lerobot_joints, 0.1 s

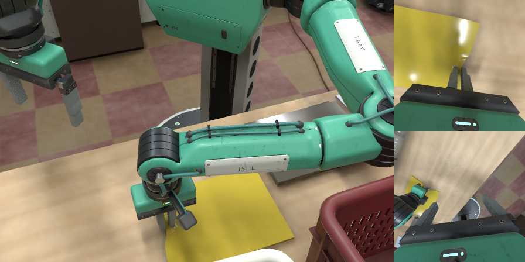R joints 93 18 -68 82 -90 113 -115, 619 -52 271, 0 0 -100, 0 -100 0, 110. L joints 81 35 -88 96 82 -87 106, 605 152 25, 1 0 -100, 70 -71 1, 9. Torso joints 508. Camera 922 370 697, -62 -30 -73, -43 90 0
{"right_j1.pos": 93.2, "right_j2.pos": 17.5, "right_j3.pos": -68.0, "right_j4.pos": 82.4, "right_j5.pos": -90.1, "right_j6.pos": 113.1, "right_j7.pos": -114.5, "right_grip.pos": 100, "left_j1.pos": 80.9, "left_j2.pos": 35.4, "left_j3.pos": -88.1, "left_j4.pos": 96.4, "left_j5.pos": 81.7, "left_j6.pos": -87.0, "left_j7.pos": 105.7, "left_grip.pos": 8, "t1.pos": 507.6}

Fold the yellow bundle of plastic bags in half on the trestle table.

{"right_j1.pos": 93.2, "right_j2.pos": 17.5, "right_j3.pos": -68.0, "right_j4.pos": 82.3, "right_j5.pos": -90.1, "right_j6.pos": 113.2, "right_j7.pos": -114.6, "right_grip.pos": 100, "left_j1.pos": 80.6, "left_j2.pos": 35.4, "left_j3.pos": -88.4, "left_j4.pos": 96.4, "left_j5.pos": 81.5, "left_j6.pos": -86.9, "left_j7.pos": 105.8, "left_grip.pos": 5, "t1.pos": 507.0}
